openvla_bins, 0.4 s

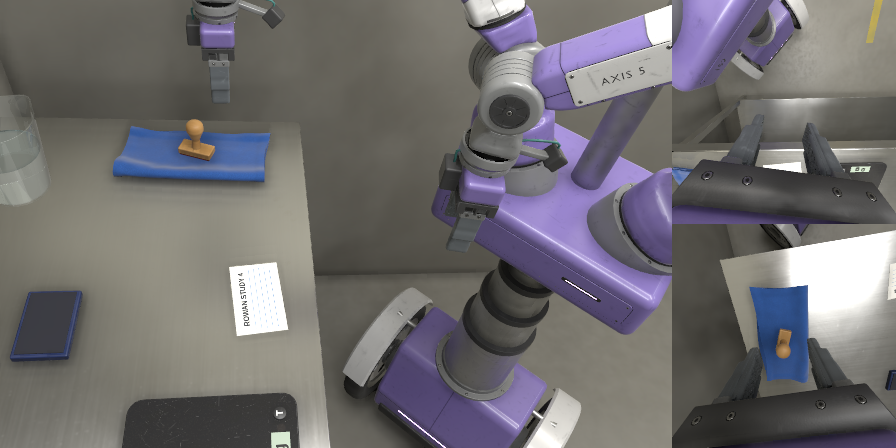R -192 -235 965, -10 66 75, 14 75 -64, 60. L 168 3 800, -11 65 75, -11 74 -66, 52. Camera 762, 11 -66 -75

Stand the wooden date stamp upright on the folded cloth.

done
